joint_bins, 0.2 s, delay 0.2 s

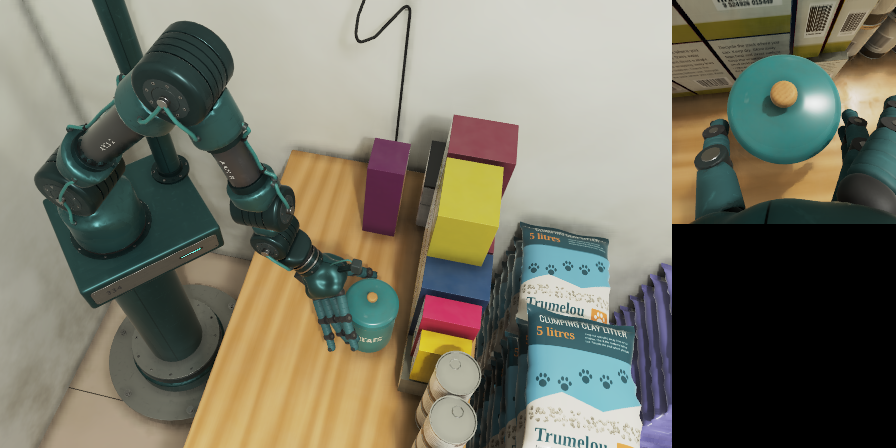R joints -39 37 133 0 -34 89, 472 364 112, 54 44 -72, 64 -77 1, 126, tips 0 -76 145, 35 102 129, 12 74 147, -12 75 146, -35 98 133. Camera 875 46 1157, -47 30 -83, 53 85 1

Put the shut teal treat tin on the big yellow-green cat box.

129 132 128 125 122 128 255 128 128 128 128 128 128 128 128 128 128 128 128 128 128 128
